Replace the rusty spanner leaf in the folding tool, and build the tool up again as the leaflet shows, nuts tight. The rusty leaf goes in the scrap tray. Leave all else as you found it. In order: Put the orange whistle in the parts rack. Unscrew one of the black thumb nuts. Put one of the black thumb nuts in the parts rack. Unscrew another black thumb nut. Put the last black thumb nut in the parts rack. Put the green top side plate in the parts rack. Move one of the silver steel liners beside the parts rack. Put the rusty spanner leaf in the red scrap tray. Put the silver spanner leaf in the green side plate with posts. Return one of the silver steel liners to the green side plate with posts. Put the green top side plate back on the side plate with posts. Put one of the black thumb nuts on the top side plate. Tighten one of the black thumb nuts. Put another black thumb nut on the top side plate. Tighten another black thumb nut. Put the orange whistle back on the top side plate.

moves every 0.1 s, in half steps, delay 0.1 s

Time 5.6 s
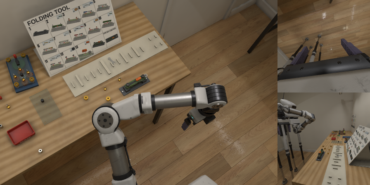C564 R584763347500600500585500552110e498727335

hold
B501498500
B502494500
B504487500
B506480500
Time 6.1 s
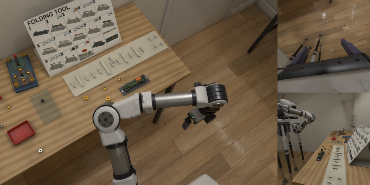C564 R585763349500600500585500552110e498727336

B508474500
B509470500
B511466500
B512462500
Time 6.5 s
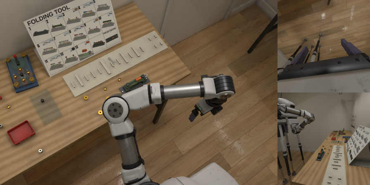C564 R593763358500600500585500552110e506727344

B512460500
B512459500
B513459500
B513461500
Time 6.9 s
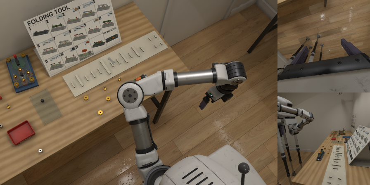C564 R606763373500600500585500552110e520727361

B512463499
B510466499
B509470500
B508475500
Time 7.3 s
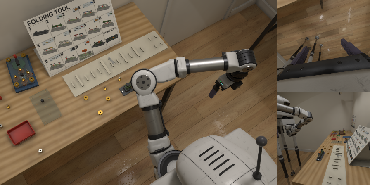C564 R617763385500600500585500552110e531727373

B506481500
B504487500
B502493500
hold
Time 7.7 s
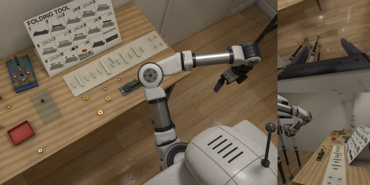C564 R621763390500600500585500552110e535727377

hold
hold
hold
R498502501500498500460
R493504503500484500460
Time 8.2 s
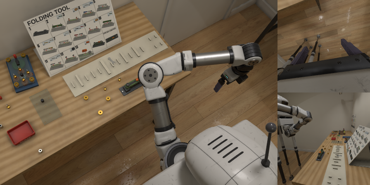C564 R621763390500600500585500552110e535727378

R483508507500468500460
R464514512500442500500e468516495
R448520516500420500460e454516488
R445524518500410500460e448514482
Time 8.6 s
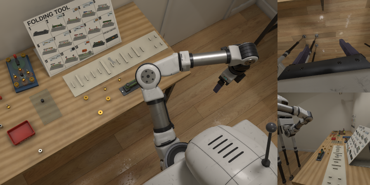C564 R617765391500600500570500572093e531728376

R445522518500406500460e451512480
R443520520500406500460
R440522522500406500464e452504472
R440522517500404500500e453512473
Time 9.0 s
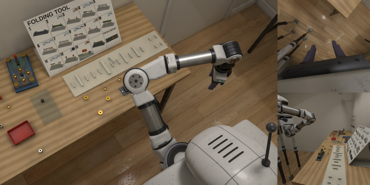C564 R605770395500600500508500600047e520729371

R442522516500404500500e457502468
R444522516500406500500e459512473
R445520518500406500500e462512474
R445522519500406500500e465506471
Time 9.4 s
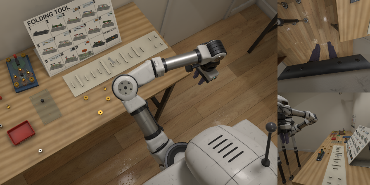C564 R593774399500600500440500580026e510731365

R445522519500406500500e467514476
R443522518500406500500e467510472
R440522517500406500500e469500465
R441522519500404500500e470514473
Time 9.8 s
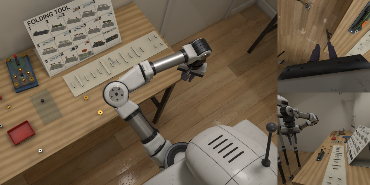C564 R581779403500600500402500522026e503734359

R442522521500404500500e474510474
R443522520498406501500e479494469
R443520518499406503500e478510477
R444522516501406502500e476518477
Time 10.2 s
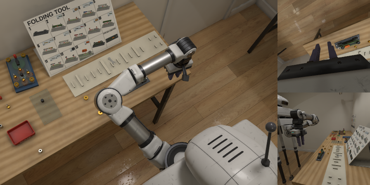C564 R568784408500600499412500452026e497735353

R442524516500406500500e479502469
R442520516500406500500e481504473
R444520516501406502500e479518480
R445522518501406502500e484510481
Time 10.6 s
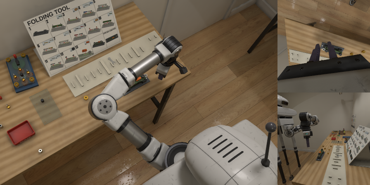C564 R554789412500600499473499404026e491738346

R445524518500404500500e489496477
R447528519500406500500
R451534517500414500500
R455540516500446500500
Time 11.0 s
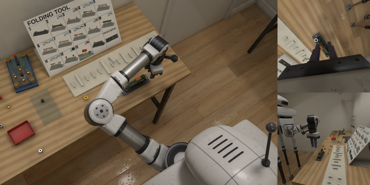C564 R544794416500600499534499406026e489738343

R458542514
R470534510
R481524507501500502500
R493512503
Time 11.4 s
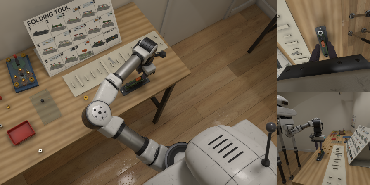C564 R535803419501600499556499417026e488740341

hold
hold
hold
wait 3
R494502496500500500503
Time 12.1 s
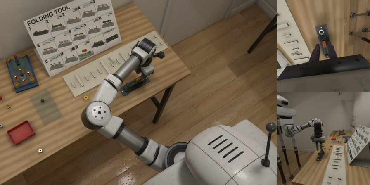C564 R534804419500600500556500417026e487740341

R491506493
R490512496
R493518498500500500495
R496522500
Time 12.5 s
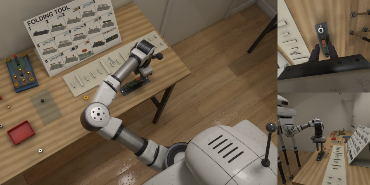C564 R532806418500600500556500417029e487741340

R497524499
R500522500500500500505
R503516501
R503508501
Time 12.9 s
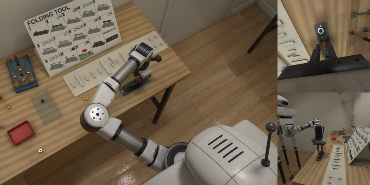C564 R532811418500600500556500417024e486743340

hold
hold
R500500500500500500476
hold
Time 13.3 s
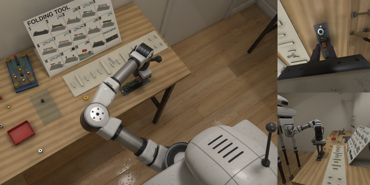C564 R532811418500600500556500417017e486744340

hold
hold
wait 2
R500500500500516500500
R500500500500532500500
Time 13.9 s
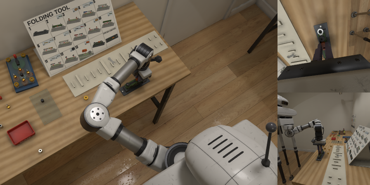C564 R532811418500600500552500415011e486744340

R500500500500538500500
R500498500500542500500e496514500
R500498500500538500500
R500500500500532500500
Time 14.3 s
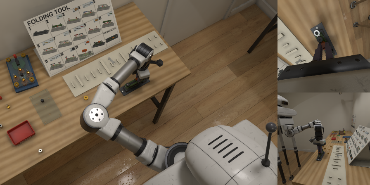C564 R532811418500600499526499403011e485746341

R500498500500506500500
R498496501500478500500
R498496501500464500500
R500496500500462500500
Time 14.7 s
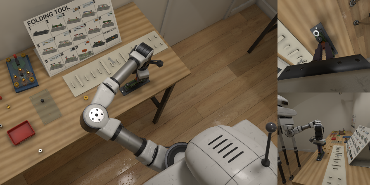C564 R532810418500600499531499405011e485746340

R502494499500462500500
R502492499500466500500
R501490502500480500500
R499490503500492500500
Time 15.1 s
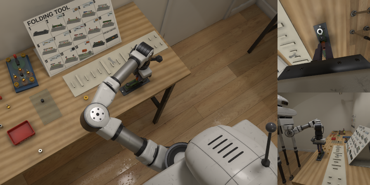C564 R532809418500600500555500416011e486743340

hold
hold
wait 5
R497502508
R494502517
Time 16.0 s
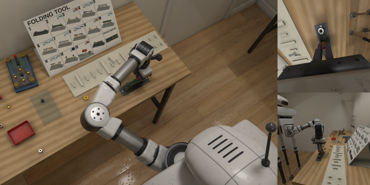C564 R532808418500600500556499417011e486742340

R492504535
R491504553
R483506576
R478508591
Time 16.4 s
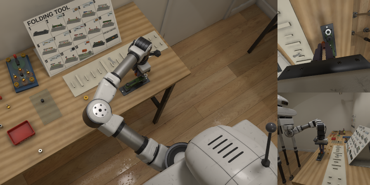C564 R531809426501600499556499417011e488744345

R478510586
R480514570503502501500
R485522549
R493532531
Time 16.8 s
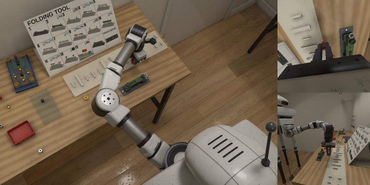C564 R526811443501600499555499416011e495748358

R497538514e503526514
R499538503e495528504
R499530496e493520498
R497518497e498506501
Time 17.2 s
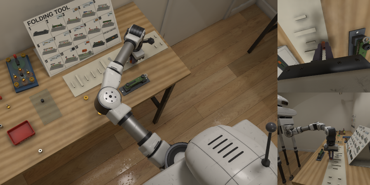C564 R525819447500600500555500416011e496754361

Re500500500
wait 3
R500500500500500500514
R500500500500500500513
hold
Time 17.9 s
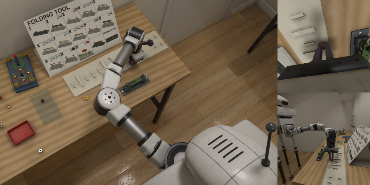C564 R525821447500600500555500416011e496754361

hold
hold
hold
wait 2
R501488497
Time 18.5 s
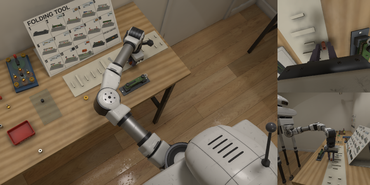C564 R524821447500600500555500416024e496754361

R500474496
R503464492
R505462491500504500503
R505470491500526500500
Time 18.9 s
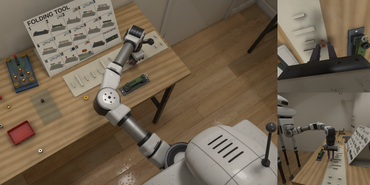C564 R525815446500600500555500416024e496751359

R503484492500552500500
R503492490500578500495
R506494489500594500500
R507494486500600500500
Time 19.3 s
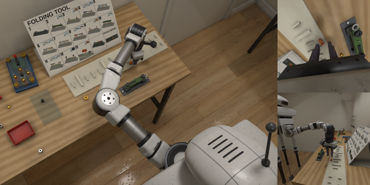C564 R526812443500600500513500401027e494751358

R507492486498600501505
R509492484498600501500
R509494484500600500500
R509496484500602500500
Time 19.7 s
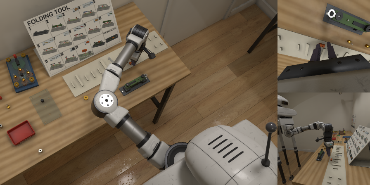C564 R528810440500600499441499419022e493752356

R509496486500602500500
R509496484500602500500
R508496482499600498500e490516491
R508498482499600498500e491518493
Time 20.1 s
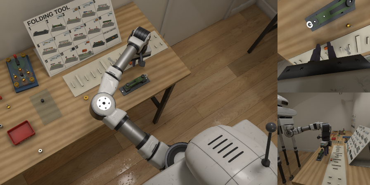C564 R530809436499600500402499482022e491754354

R509500484500600500500
R509498484500602500500
R508496482500602500500
R508496482500600500500
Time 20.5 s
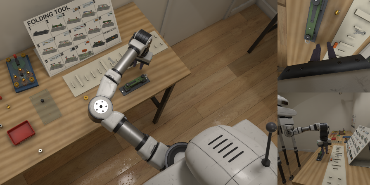C564 R531809432500600500411500546022e490756353

R509496484500600500500
R509496486500602500500
R511496485500602500500
R510496483500600500500
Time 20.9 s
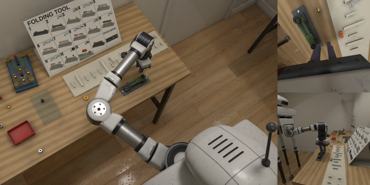C564 R533808429500600501468499595022e488757351

R508496482498600501500
R508496482498602501500e497514497
R510496483500602500500
R510496483500600500500
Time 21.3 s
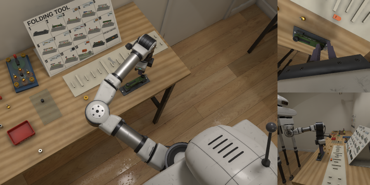C564 R534807425500600500542500591022e487759350

R509496484500600500500
R507498486500592500500
R506500489500576500500
R503510492498546501500
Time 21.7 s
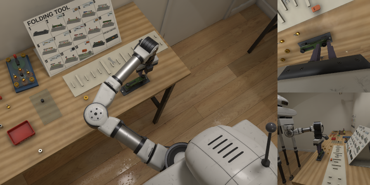C564 R536806422500600501592499540022e486761348

R501520497498518501500
R500522500
R500518500500500500478
R499512498
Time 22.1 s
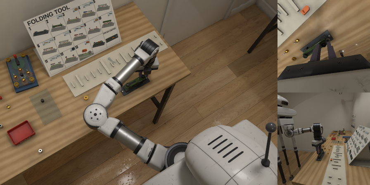C564 R537809422500600500598500519022e486763348

hold
R500500500
hold
hold
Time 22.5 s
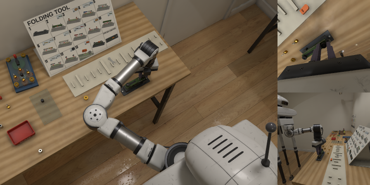C564 R537811421500600500598500519015e486764348

hold
hold
R500498500500456500500
R498498501500412500500
R498498501500396500500e500500500
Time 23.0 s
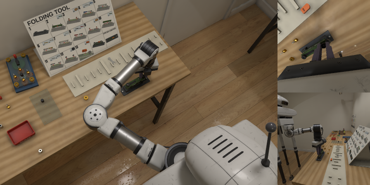C564 R537811421500600500591500540015e486763348

R498498501500396500500
R499498503501394502500
R499498503501394502500
R498500501501394502500
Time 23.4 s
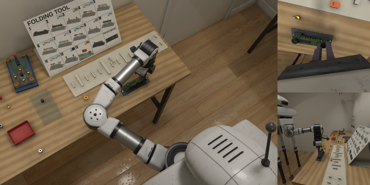C564 R537811421500600500536500593015e486762348

R500500500502394499500
R500500500502396499500
R500500500500396500500
R500500500500394500500
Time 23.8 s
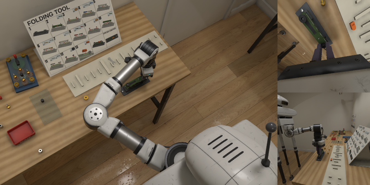C564 R537811421500600500469500595015e486760347

R500498500500394500500
R500498500500396500500e502488499
R500498500500396500500
R500498500501394502500
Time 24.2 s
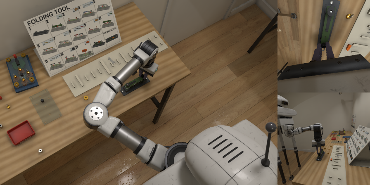C564 R538811421500600500411500545015e486757347

R499498498500394500500
R497498499500394500500e502488499
R497500499498396501500
R500500500498396501500
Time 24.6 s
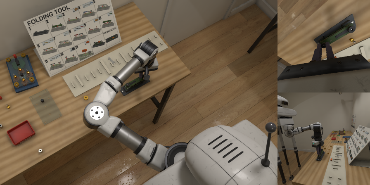C564 R538811421500600500405500468015e486754346

R500500500498394501500
R500498500500394500500
R499498498501394502500
R499498498500396500500
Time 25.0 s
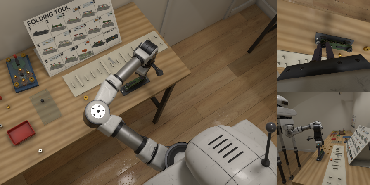C564 R538811421500600500465500406015e487748346

R499498498498396501500e504482499
R500500500498394501500
R498500501498402501514
R498498501500438500507
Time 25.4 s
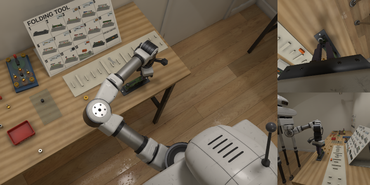C564 R538811422500600500533500406015e488745345

hold
hold
hold
hold
